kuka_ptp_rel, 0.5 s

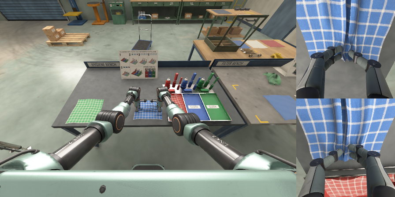R joints 43 -13 31 -9 -75 12, 598 -98 17, 0 2 -100, 100 -1 0, 14, tips 0 -16 145, 12 14 146, -12 18 146. L joints 45 -13 27 -9 -73 12, 601 91 17, 0 -2 -100, -100 1 0, 15, tips 0 16 145, 12 -15 146, -12 -17 146. Torso joints 860. Base. Head 0 52. Camera 128 0 775, 61 0 -79, 0 -100 0

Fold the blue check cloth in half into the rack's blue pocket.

R: PTP_REL {A1 0.48, A2 0.05, A3 -0.92, A4 0.11, A5 0.39, A6 0.07}
R: GRIP(89.1)
R: SET_thumb({thumb_x 0.0, thumb_y -19.8, thumb_z -2.0})
R: SET_index({index_x 0.0, index_y 23.0, index_z -2.7})
R: SET_middle({middle_x 0.0, middle_y 22.0, middle_z -2.1})
L: PTP_REL {A1 0.55, A2 0.05, A3 -1.07, A4 0.12, A5 0.47, A6 0.09}
L: GRIP(89.6)
L: SET_thumb({thumb_x 0.0, thumb_y 20.5, thumb_z -2.5})
L: SET_index({index_x 0.0, index_y -24.9, index_z -3.1})
L: SET_middle({middle_x 0.0, middle_y -21.8, middle_z -2.1})
